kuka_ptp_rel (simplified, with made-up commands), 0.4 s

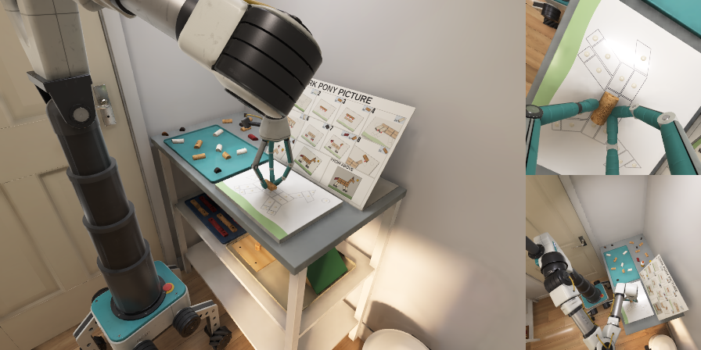R joints 19 72 -55 128 54 -75 63, 357 -345 50, 0 1 -100, 99 -15 0, 13, tips 0 -29 199, 4 1 200, -5 1 200. Torso joints 545. Base. Camera -179 -805 532, 61 57 -55, 68 -73 0

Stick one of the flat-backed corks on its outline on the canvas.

PTP_REL {A1 -1.05, A2 -1.74, A3 -0.89, A4 -2.30, A5 -2.45, A6 1.20, A7 0.20}
GRIP(14.8)
SET_thumb({thumb_x 0.0, thumb_y 5.5, thumb_z -1.0})
SET_index({index_x -6.9, index_y -3.9, index_z -3.6})
SET_middle({middle_x 7.4, middle_y -3.7, middle_z -3.8})
